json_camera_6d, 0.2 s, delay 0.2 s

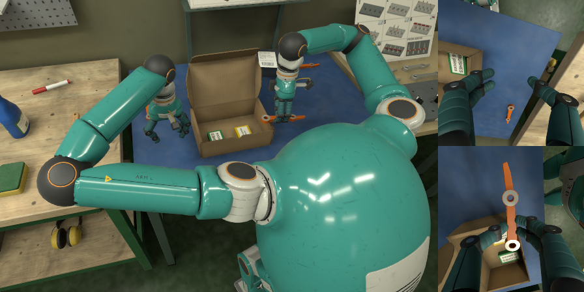R 193 -97 889, 0 70 71, 8 71 -70, 10, tips 0 -13 145, 12 14 146, -12 14 147. L -148 -33 812, -6 59 80, -90 31 -29, 56, tips 0 37 145, 12 -36 146, -12 -35 146. Base. Camera 1608, 3 -63 -78
{"right": {"position": [0.193, -0.097, 0.889], "rotation": [0.997, -0.057, 0.053, 0.078, 0.712, -0.698], "gripper": 0.010, "thumb": [0.000, -0.013, 0.145], "index": [0.012, 0.014, 0.146], "middle": [-0.012, 0.014, 0.147]}, "left": {"position": [-0.148, -0.033, 0.812], "rotation": [0.422, 0.744, -0.518, -0.905, 0.311, -0.291], "gripper": 0.056, "thumb": [0.000, 0.037, 0.145], "index": [0.012, -0.036, 0.146], "middle": [-0.012, -0.035, 0.146]}, "base": [0.000, 0.000, 0.000]}

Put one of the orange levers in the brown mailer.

{"right": {"position": [0.092, -0.088, 0.888], "rotation": [0.965, -0.189, 0.180, 0.261, 0.677, -0.688], "gripper": 0.000, "thumb": [0.000, 0.011, 0.132], "index": [0.012, -0.006, 0.137], "middle": [-0.012, -0.007, 0.137]}, "left": {"position": [-0.148, -0.033, 0.812], "rotation": [0.422, 0.744, -0.518, -0.905, 0.312, -0.290], "gripper": 0.055, "thumb": [0.000, 0.037, 0.145], "index": [0.012, -0.036, 0.146], "middle": [-0.012, -0.036, 0.147]}, "base": [0.000, 0.000, 0.000]}
